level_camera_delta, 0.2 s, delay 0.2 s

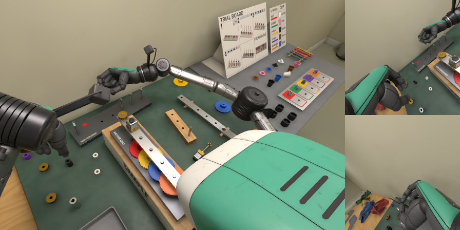R -198 444 476, -55 30 -78, -82 -4 57, 0, tips 18 37 106, 19 55 108, 6 44 64, -10 42 57, -21 41 52. L -210 370 224, 0 100 0, 61 0 -79, 15, tips 15 -25 124, 21 -55 125, 4 -56 126, -10 -33 102, -20 -37 101. Base. Camera 621, 6 75 66, 100 -8 0

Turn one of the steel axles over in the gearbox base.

R502499498487502507500t500503499i501497498m500500500r500500500l500500500 L506490545500508500501t500500500i501500500m500500500r502507487l503505493 B500500500
